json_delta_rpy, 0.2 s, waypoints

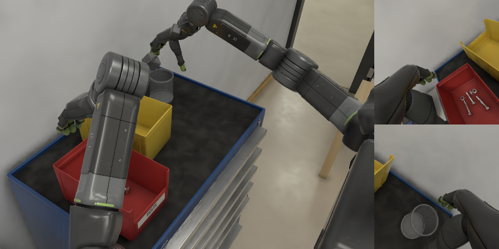R 681 -340 156, -1 0 -100, 100 0 -1, 96, tips 15 -12 123, 21 106 124, 4 106 125, -13 107 122, -28 104 102. L 552 103 244, 0 0 -100, -100 0 0, 96, tips 15 12 123, 21 -106 124, 4 -106 125, -13 -107 122, -28 -104 102. Camera 109 476 770, 38 -64 -66, -84 -54 4

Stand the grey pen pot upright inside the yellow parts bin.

{"right": {"position": {"x": 16.5, "y": 2.6, "z": -11.6}, "rotation": {"roll": -0.2, "pitch": -0.4, "yaw": -0.1}}, "left": {"position": {"x": 0.0, "y": 0.3, "z": 0.0}, "rotation": {"roll": -0.1, "pitch": 0.0, "yaw": 0.0}}}
